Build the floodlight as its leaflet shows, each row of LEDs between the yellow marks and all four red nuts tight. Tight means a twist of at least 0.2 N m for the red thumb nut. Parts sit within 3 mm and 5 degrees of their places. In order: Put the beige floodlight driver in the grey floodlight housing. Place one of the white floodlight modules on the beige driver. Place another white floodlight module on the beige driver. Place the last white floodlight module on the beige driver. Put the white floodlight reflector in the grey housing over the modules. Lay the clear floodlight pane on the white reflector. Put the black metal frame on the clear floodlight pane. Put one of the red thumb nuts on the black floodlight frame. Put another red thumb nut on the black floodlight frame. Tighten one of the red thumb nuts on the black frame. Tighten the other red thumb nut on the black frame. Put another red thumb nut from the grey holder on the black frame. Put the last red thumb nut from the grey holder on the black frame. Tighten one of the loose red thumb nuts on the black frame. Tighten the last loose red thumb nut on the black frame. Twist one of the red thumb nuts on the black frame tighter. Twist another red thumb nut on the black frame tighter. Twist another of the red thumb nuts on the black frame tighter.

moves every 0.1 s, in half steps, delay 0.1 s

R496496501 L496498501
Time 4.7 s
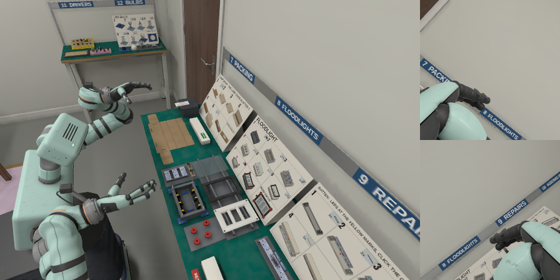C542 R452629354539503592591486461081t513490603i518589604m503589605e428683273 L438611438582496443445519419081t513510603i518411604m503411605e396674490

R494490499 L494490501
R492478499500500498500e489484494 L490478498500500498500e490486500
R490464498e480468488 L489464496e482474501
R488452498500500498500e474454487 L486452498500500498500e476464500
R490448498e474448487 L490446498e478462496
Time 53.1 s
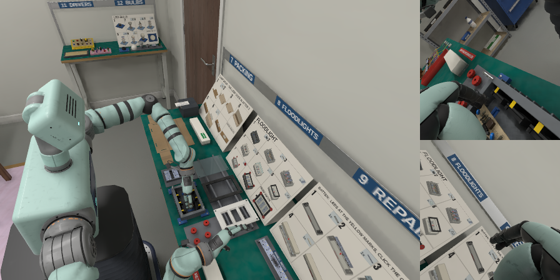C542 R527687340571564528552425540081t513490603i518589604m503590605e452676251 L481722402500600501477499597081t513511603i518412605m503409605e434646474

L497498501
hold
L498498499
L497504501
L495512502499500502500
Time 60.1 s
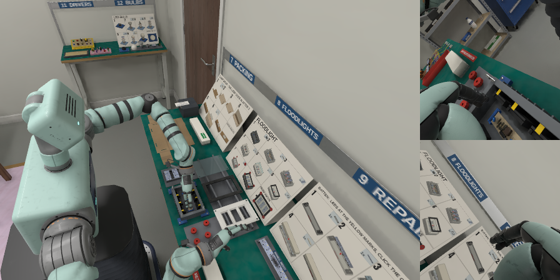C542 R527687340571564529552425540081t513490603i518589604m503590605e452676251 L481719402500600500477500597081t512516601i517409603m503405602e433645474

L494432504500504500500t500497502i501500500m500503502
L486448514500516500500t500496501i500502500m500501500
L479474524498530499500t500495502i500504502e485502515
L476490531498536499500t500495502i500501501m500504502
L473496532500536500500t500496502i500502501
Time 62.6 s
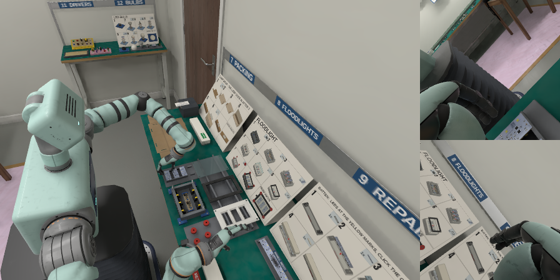C542 R527687340571564528553425540081t513490603i518589604m503590605e452676251 L454719437499600500593501537034t513484604i517438605m503438605e424649483

Li500501500
Lt500497500i500502500m500501500
L497500501t500497500m500501500
L497516501t500499500i500499500
L497530501498502499500t500498500i500503500m500503500
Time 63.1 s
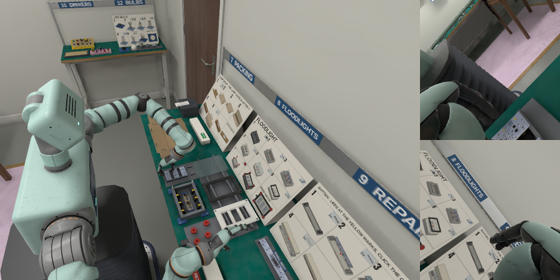C542 R527687340571564529552425540081t513490603i518589604m503590605e452676251 L454721437500600500593500537030t513482605i517440605m503439605e424650483

L497526501t500495500i500505500m500505500
L497514501m500505500
Lt500495500i500504500m500505500
Lt500498500m500500499
L498498499t500498499
L498498499i500501499
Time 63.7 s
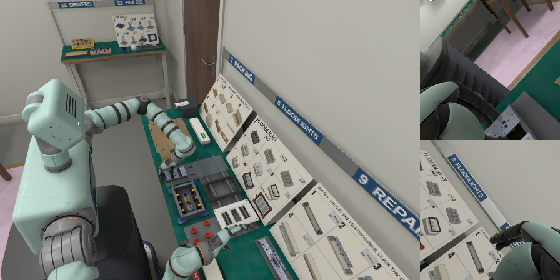C542 R527687340571564529552425540081t513490603i518589604m503590605e452676251 L454725437500600500593500536023t513479605i517444606m503443605e424653482

L497494501
L497490501
L498490499
hold
hold
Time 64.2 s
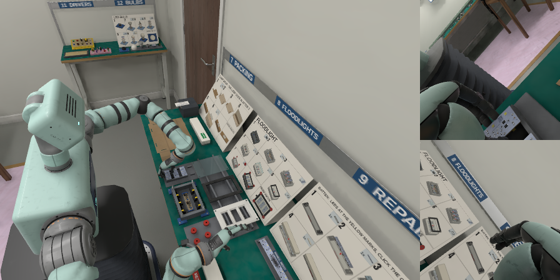C542 R527687340571564528552425540081t513490603i518589604m503590605e452676251 L454724437500600500593500536023t513479604i518444605m503443604e424653482

L497498501
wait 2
L498460499
L498426499500498500500
L503436493500486500500e501454503
L510458487500474500500
L516478483499468502500
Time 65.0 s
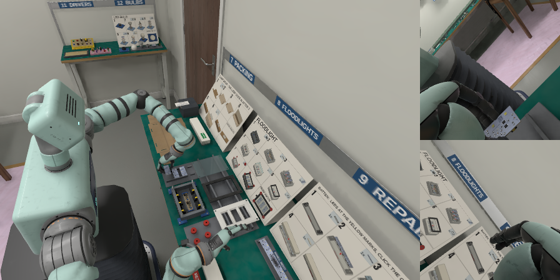C542 R527687340571564529552425540081t513490603i518589604m503590605e452676251 L455712436501600500590500543023t513479604i518444605m503443604e423644484

L518492482499464502500
L517498481500462500500
L516498478500462500500
L516498478500464500500
L517498481500464500500
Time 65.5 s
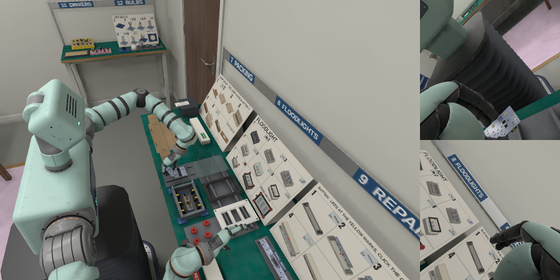C542 R527687340571564528552425540081t513490603i518589604m503590605e452676251 L460711430499600500570500572023t513479604i518444605m503443604e423645484

L517498481500462500500
L517498479501462498500
L517496479501464498500
L517496481500462500500
L517498481498462499500e497496501
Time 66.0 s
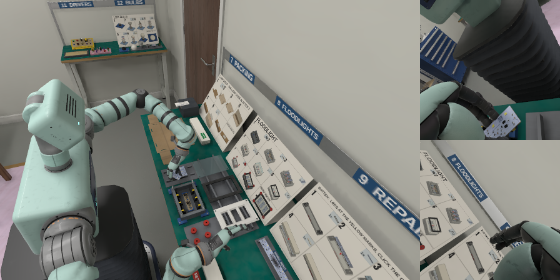C542 R527687340571564528552425540081t513490603i518589604m503590605e452676251 L466711424499600501540499592023t513479604i518444605m503443604e422645484

L517498481498462499500
L516496478500462500500
L516498478500464500500
L517498479501464498500
L517496479501462498500
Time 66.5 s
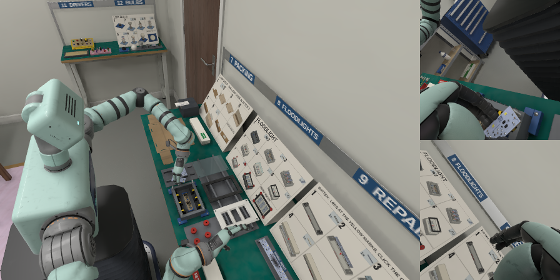C542 R527687340571564528552425540081t513490603i518589604m503590605e452676251 L471711418498600501504499600023t513479604i518444605m503443604e422643484

L517496481498462499500
L515498480498464499500e509482493
L517498481501464498500
L515504480500466500500
L510528487500476500500
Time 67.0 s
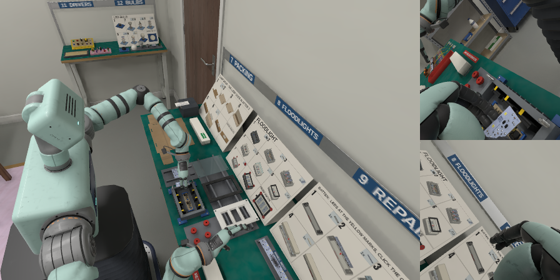C542 R527687340571564528552425540081t513490603i518589604m503590605e452676251 L476711412498600500469499595023t513479604i518444605m503443604e425638482

L502548494
L497534501
hold
L496498500501498498500
hold
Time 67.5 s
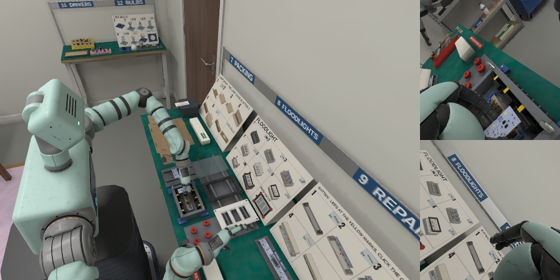C542 R527687340571564528552425540081t513490603i518589604m503590605e452676251 L478719411498600500462499592023t513479604i518444605m503443604e427642481

hold
L500504500502500501500
L502512501504500502500
L500516500
L498514499
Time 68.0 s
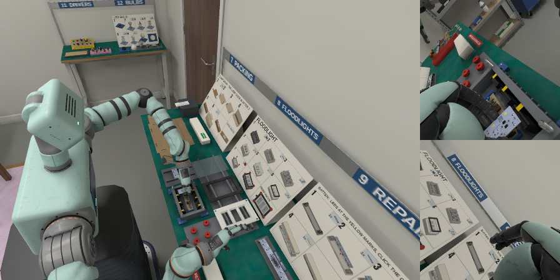C542 R527687340571564528552425540081t513490603i518589604m503590605e452676251 L478721411498600502461497592023t513479604i518444605m503443604e428643480

L498508499
hold
Lt501497500i500502500m500501501
hold
Lt501498500m500501500
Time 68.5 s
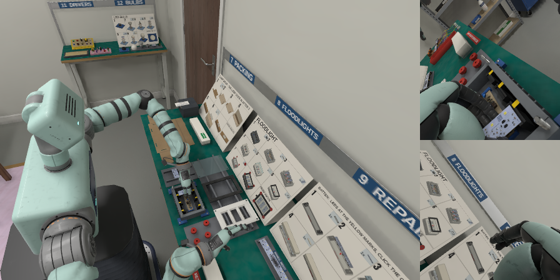C542 R527687340571564528552425540081t513490603i518589604m503590605e452676251 L478723411498600502461497592023t513479604i518444605m503443605e428644479

Lt500501500i500499500m500500499
Lt499502500m500499499
Lt499503500i500497500m500498500
Li500497500m500498500
Lt500502500i500497500m500498500
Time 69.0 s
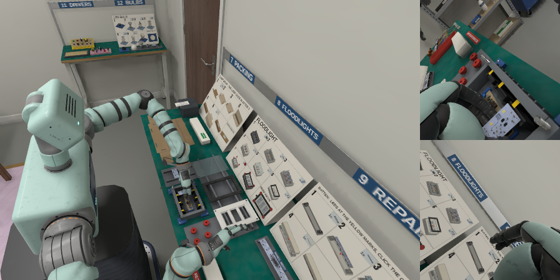C542 R527687340571564529552425540081t513490603i518589604m503590605e452676251 L478723411498600502461497592025t513480604i518443605m503442605e428644479

L497496501i500497500m500498500
hold
L496494500m500499501
L496480500
L497462501
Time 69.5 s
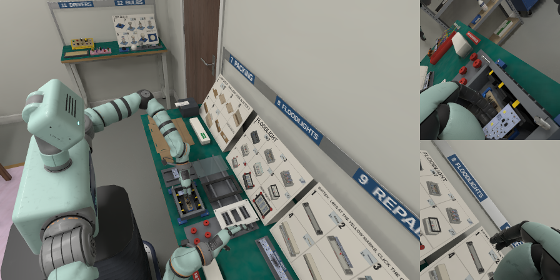C542 R527687340571564529552425540081t513490603i518589604m503590605e452676251 L478722411498600502461497592029t513481604i518440605m503440605e428642480

L497442501500498500500
L496430505500494500500e490448504
L493452512500482500500e487450505
L487482521500468500500e484464506
L486494524500464500500
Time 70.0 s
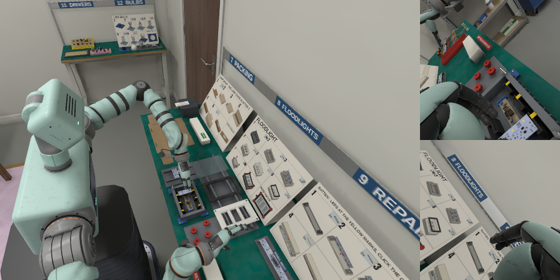C542 R527687340571564529552425540081t513490603i518589604m503590605e452676251 L477709413498600502455497589029t513481604i518440605m503440605e425632481

L486496524500466500500
L486498522500466500500
L486498522500464500500
L484498522501464498500
L486498522501464498500t500501500
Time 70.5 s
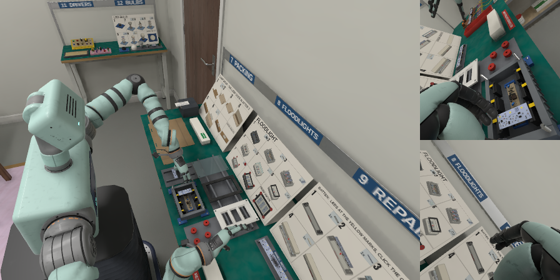C542 R527687340571564529552425540081t513490603i518589604m503590605e452676251 L474709420497600501425497566029t513481604i518440605m503440605e417628486

L487498525500464500500
L486498524500464500500
L486498522501464498500
L486496522499464497500
L486496522499464497500
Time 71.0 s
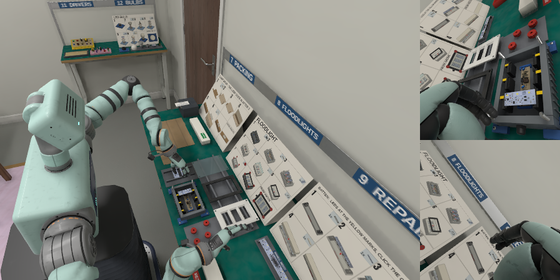C542 R527687340571564529552425540081t513490603i518589604m503590605e452676251 L471709426498600501407498536030t513482604i518440605m503440605e411633491

L486498522501464498500
L486498522500464500500
L486498522500464500500e498500499
L486498522500464500500
L488498523501464498500
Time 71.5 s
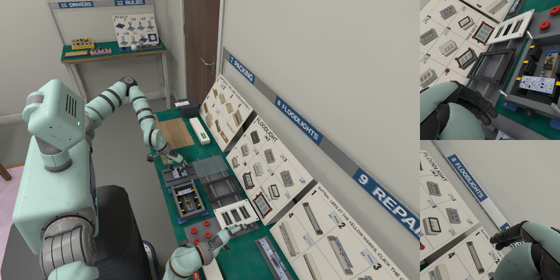C542 R527687340571564529552425540081t513490603i518589604m503590605e452676251 L467709433499600500400499502030t513482604i518440605m503440605e408634492

L486498522501464498500
L486498522500466500500
L487506521502468501500
L488518519503470499500
L493540512500482500500
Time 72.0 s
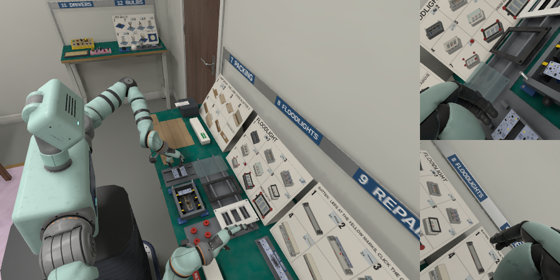C542 R527687340571564528552425540081t513490603i518589604m503590605e452676251 L464710439500600500405500469030t513482604i518440605m503440605e408637492

L497554503500494500500
L497536501
hold
hold
hold
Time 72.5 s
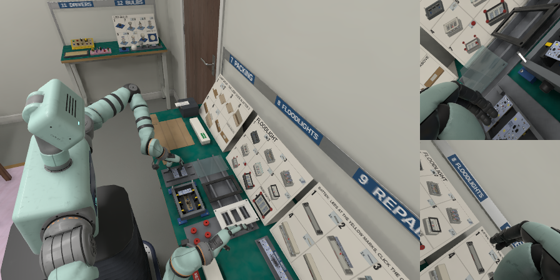C542 R527687340571564528552425540081t513490603i518589604m503590605e452676251 L464719440500600500407500464030t513482604i518440605m503440605e410643492

L498516499500498500500e507508499
L498532499t500498500i500502500m500503500e510520496
L496526498t500495500i500504500m500505500e508518497
L497514501i500504500m500505500
Lt500496500i500504500m500504500
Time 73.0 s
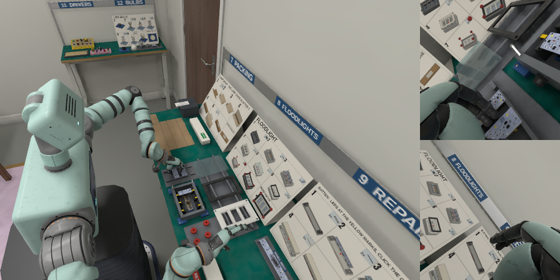C542 R527687340571564528552425540081t513490603i518589604m503590605e452676251 L464724440500600500407500463025t513479604i518442605m503443606e411647491

Lt500499500i500501500m500501500
Lt500498500
Lm500501499
L498494499t500497499i500502499m500502499
L498490499
hold
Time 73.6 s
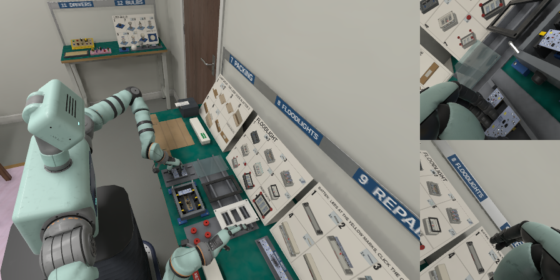C542 R527687340571564528552425540081t513490603i518589604m503590605e452676251 L464724440500600500407500463022t513479604i518444605m503444605e411646491

L497494501
hold
Lm500501500
hold
L500502500
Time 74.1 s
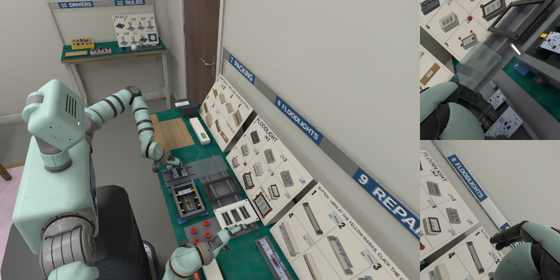C542 R527687340571564528552425540081t513490603i518589604m503590605e452676251 L464724440500600500407500463019t513477604i518445604m503446605e411646491

L500506500m500499500
hold
Li500500501
Lt500501501i500499501m500499500
Lt500503501i500497501m500497500
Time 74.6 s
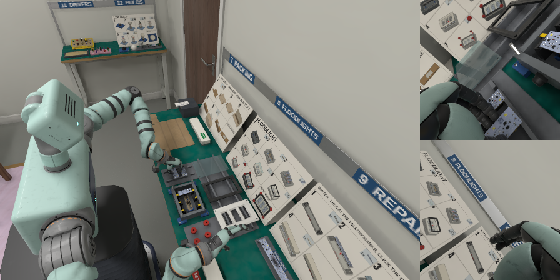C542 R527687340571564529552425540081t513490603i518589604m503590605e452676251 L464724440500600500407500463019t512476603i518445605m503445605e411646491

Lt500506501i500495500m500495500
Li500495500m500495500
Lt501507501
Lt501507501
Lt501507501
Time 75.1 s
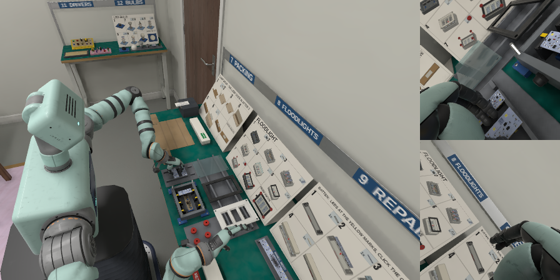C542 R527687340571564529552425540081t513490603i518589604m503590605e452676251 L464724440500600500407500463028t512480604i518439605m503439605e411646491

L498498499t500503500
L498486499t500499500
L496478498
L496474498
L498474499
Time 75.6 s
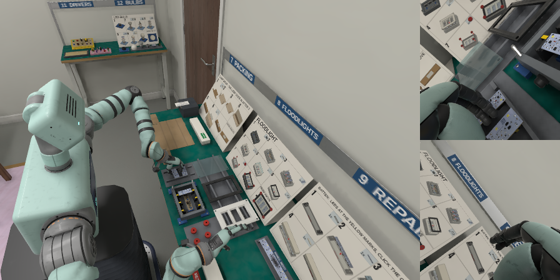C542 R527687340571564528552425540081t513490603i518589604m503590605e452676251 L464722440500600500407500463032t513483605i518439605m503439605e411644491

L498484499
L497494501
hold
hold
L498514499500494500500
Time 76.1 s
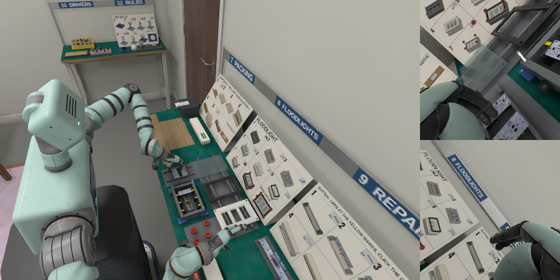C542 R527687340571564528552425540081t513490603i518589604m503590605e452676251 L464719440500600500407500463031t513483605i518439605m503439605e410643491

L498528499500488500500t499497500i500503500m500503500
L497524501500490500500t499495500i500505500m500505500
L497514501t500495500i500505500
L496506498t500495500i500505500m500505500
Li500502500m500501500
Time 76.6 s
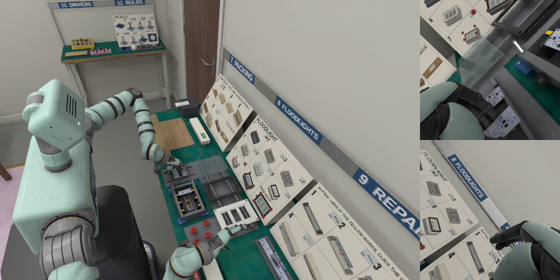C542 R527687340571564528552425540081t513490603i518589604m503590605e452676251 L464725440500600500410500457023t513479605i518443606m503443605e412648490

Lt500498499
hold
L499494502
L499490502
Lt500497500
hold
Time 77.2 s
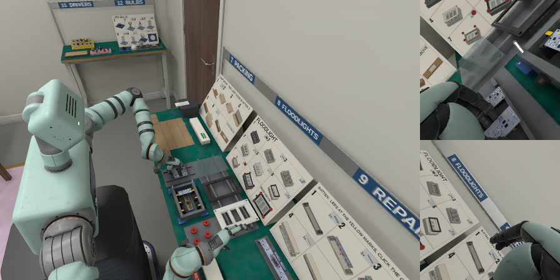C542 R527687340571564528552425540081t513490603i518589604m503590605e452676251 L464724440500600500410500457023t513479604i518444606m503443605e412647490

L498496499
hold
hold
L496502500
L496504500
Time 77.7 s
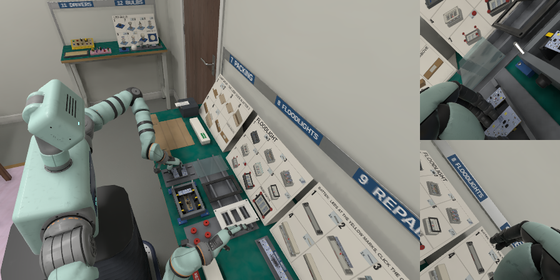C542 R527687340571564528552425540081t513490603i518589604m503590605e452676251 L464724440500600500410500457023t513478605i518444606m503443605e412648490

Lt500499500i500501500
Lt500501500i500499500m500499500
Lt500502500i500498500m500498500
Lt500502500i500498500m500498500
hold
Lt500501500i500497500m500498500
Lt500502500m500498500
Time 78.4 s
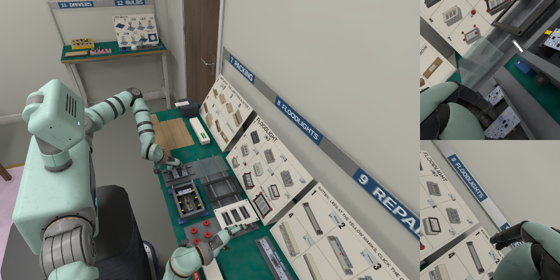C542 R527687340571564528552425540081t513490603i518589604m503590605e452676251 L463725440500600500410500457027t512481605i518441606m503441605e412648490

Lm500498500
hold
L498496499
L498488499e505488498
L498478499
L498474499
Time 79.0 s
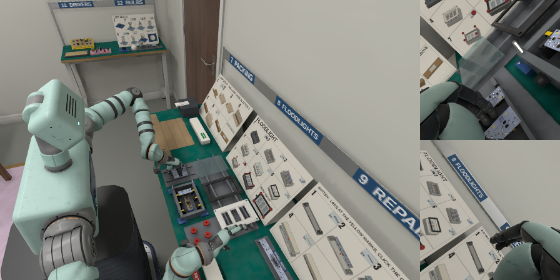C542 R527687340571564528552425540081t513490603i518589604m503590605e452676251 L463723440500600500410500457031t512482605i518439606m503439605e412646490

L498474499
L496484500
hold
hold
L500516500
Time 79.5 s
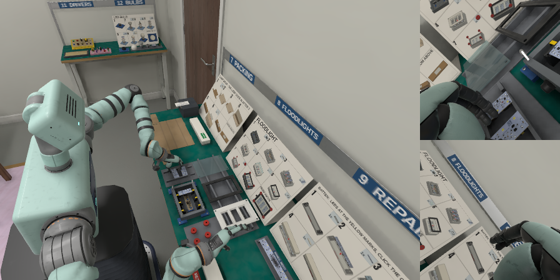C542 R527687340571564528552425540081t513490603i518589604m503590605e452676251 L463719440500600500410500457031t512482605i518439606m503439605e412644491

L500530500t500496500i500505500m500503500
L497526501t500494500i500507500m500506500
L497514501t500494500
Lt500497499i500503499m500501499
L498500499t501497499i500503499
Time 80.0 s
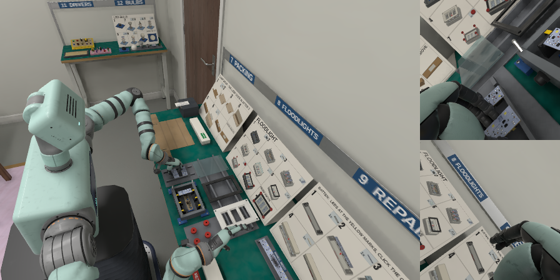C542 R527687340571564528552425540081t513490603i518589604m503590605e452676251 L463725440500600500410500457023t512479605i518444606m503444606e412648490

hold
hold
L497492501m500501500
L497488501
hold
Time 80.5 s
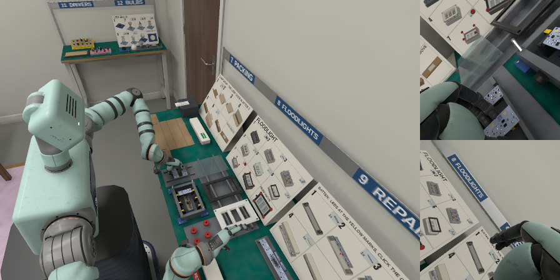C542 R527687340571564528552425540081t513490603i518589604m503590605e452676251 L463725440500600500410500457023t513478604i518444606m503443605e412647490

L498496499
hold
hold
L498462499
L499430497500502500500e496450500
L501436492502512501500
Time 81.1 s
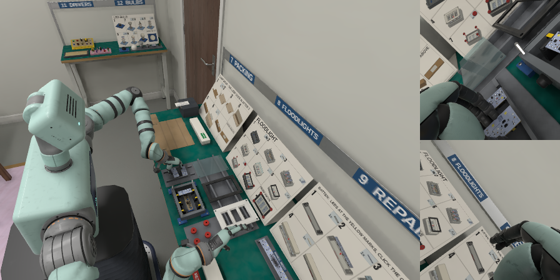C542 R527687340571564528552425540081t513490603i518589604m503590605e452676251 L463721440500600500410500457023t513479604i518444606m503443605e412645491

L505454483500522500500
L510476476500528500500
L513490473500532500500
L513496473497534501500
L512498470497536501500
